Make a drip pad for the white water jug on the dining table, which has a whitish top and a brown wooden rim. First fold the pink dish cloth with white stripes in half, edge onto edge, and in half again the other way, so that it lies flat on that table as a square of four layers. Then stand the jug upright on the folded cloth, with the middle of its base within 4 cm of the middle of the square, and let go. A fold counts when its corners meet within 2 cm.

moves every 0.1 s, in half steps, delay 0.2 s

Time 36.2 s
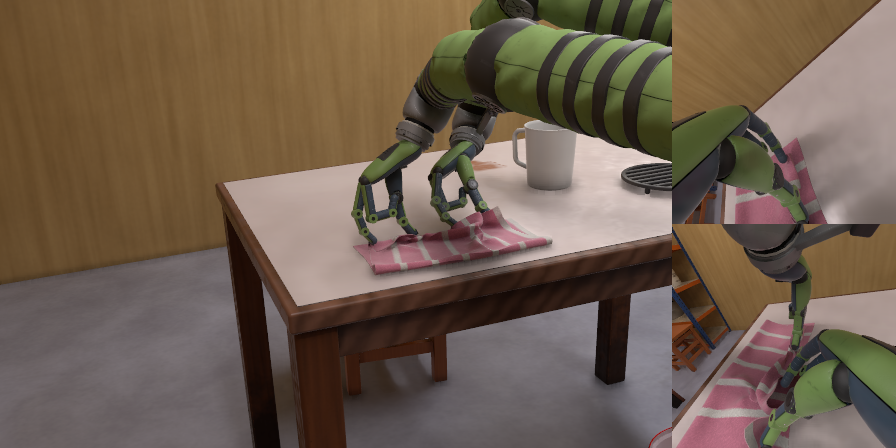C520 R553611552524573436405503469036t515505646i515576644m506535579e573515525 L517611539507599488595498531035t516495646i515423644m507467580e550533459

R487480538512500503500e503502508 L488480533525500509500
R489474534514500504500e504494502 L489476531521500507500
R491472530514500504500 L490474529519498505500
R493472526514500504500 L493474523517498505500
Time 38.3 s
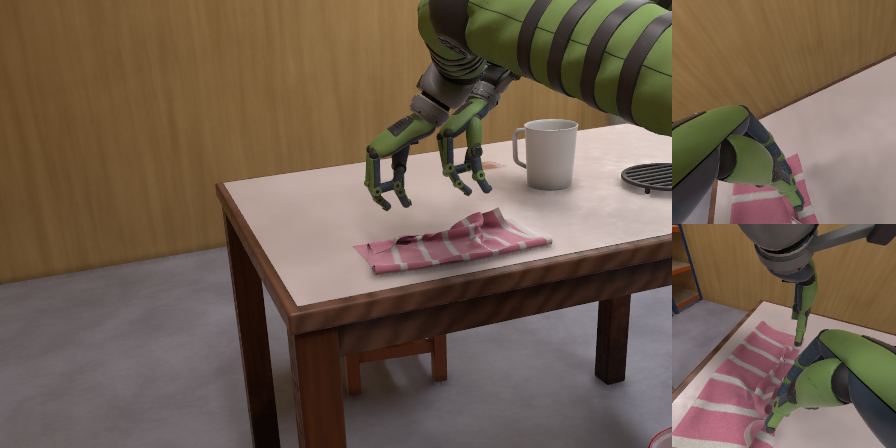C520 R557597550513595471405503469004t516525647i515554644m506535580e575491501 L522598537498599516595497531007t517478647i515447644m507465580e538513444

R523540449515498503500t499503500e492498455 L525542455t499488500i502514494m500501497
R513552472508500501500t499503499e484518487 L516556475500500500500t499496500i500500499m500501501
R507552487t499503499e481528505 L508556488t499492500i501503499m500501499
R503542495t499501500i500497499e483528514 L505548496t498501499i499493503m500501502
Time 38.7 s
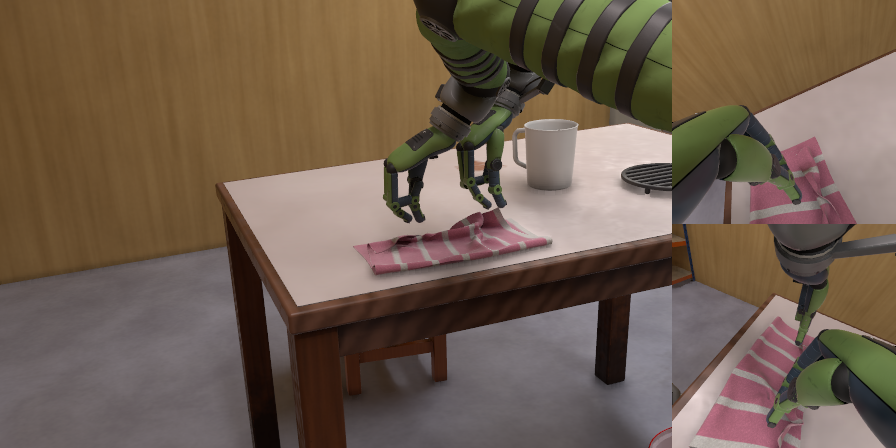C520 R561603541510598481405504468000t516528647i515552644m506535581e575488491 L526604529497598518595497531000t517470647i516455641m507465579e534511440

R502530499t499506500i501493497m501499498e487524513 L502536499t499499500i500499501m500501501
R504518505t499502500i500500499m500499500 L493518501t499490499i500506497m500501498
R507506509i500503501 L485508504t500482499i502514493m500500496
R512500518m500499501 L471500508499500498500t499485499i501511495m500500496
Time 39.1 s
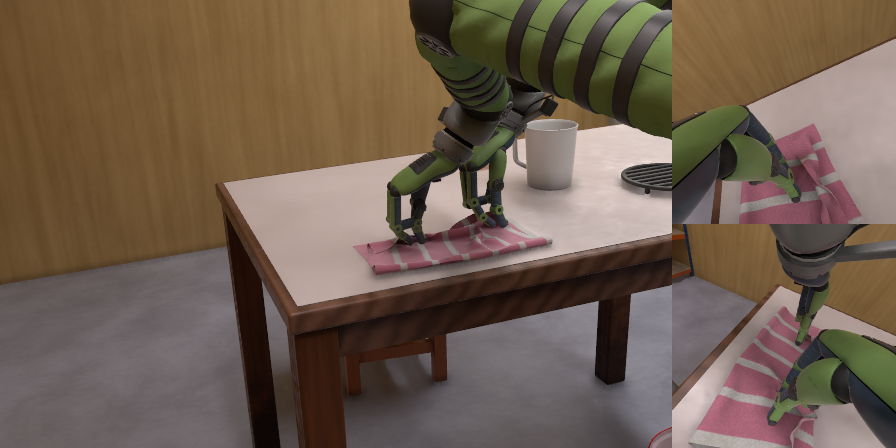C520 R562610541511598482405504469000t516531647i516547642m507535580e573492493 L527611529498598518595497531000t517470647i516453642m506465580e534515442

R515498526 L462498513497500500500t498502499i499494502m500501501
R518500532 L453496514497500500500
R522500534e499514534 L450498517497500500500i500495502
R525502539e499516537 L447498517497500500500
